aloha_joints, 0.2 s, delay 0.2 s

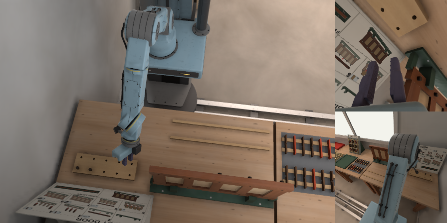R joints -1 39 -6 108 6 4 -69, 649 -37 137, 49 -7 -87, -74 49 -46, 21. Torso joints 591. Base. Camera 940 180 1287, -40 -8 -91, -14 99 -2
[-0.024, 0.683, -0.098, 1.880, 0.107, 0.073, -1.210, 0.30, 0.591, 0.000, 0.000, 0.000]

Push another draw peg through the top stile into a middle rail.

[0.130, 0.835, -0.120, 1.562, 0.036, 0.591, -1.410, 0.30, 0.591, 0.000, 0.000, 0.000]
